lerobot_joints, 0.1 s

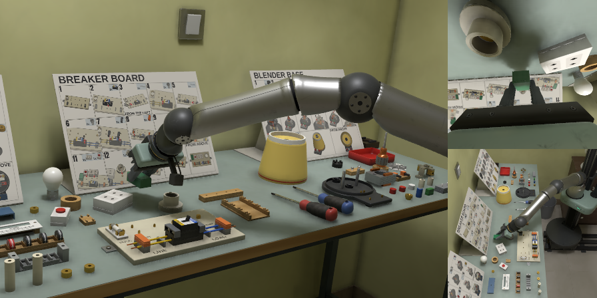R joints 2 66 -3 46 -43 42 -109, 857 -156 60, 48 -52 -70, 73 68 0, 29. Torso joints 446. Camera 601 1122 500, 5 -96 -27, -99 -7 9
{"j1.pos": 1.9, "j2.pos": 66.1, "j3.pos": -3.5, "j4.pos": 45.9, "j5.pos": -43.0, "j6.pos": 41.7, "j7.pos": -109.1, "grip.pos": 26, "t1.pos": 446.4}

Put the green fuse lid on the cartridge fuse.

{"j1.pos": -1.6, "j2.pos": 63.6, "j3.pos": -3.9, "j4.pos": 47.5, "j5.pos": -43.0, "j6.pos": 44.5, "j7.pos": -106.9, "grip.pos": 18, "t1.pos": 446.3}
